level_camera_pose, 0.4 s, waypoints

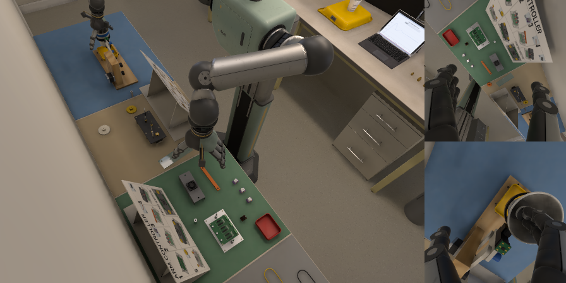R -539 1128 1358, -17 99 -1, 27 6 96, 126, tips 0 -88 137, 23 56 147, 0 57 147, -23 104 128. L 25 796 446, 0 100 0, -100 0 4, 126, tips 0 76 145, 23 -74 147, 0 -74 147, -23 -74 147. Base. Camera 2160, 7 84 53, 100 -8 0
R365782589483599499527506596126t500500500i500500500m500500500r500500500 L506699361500600500400500504126t500500500i500500500m500500500r500500500 B500500500

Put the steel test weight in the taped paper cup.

R365783590483599499527506596126r500501500
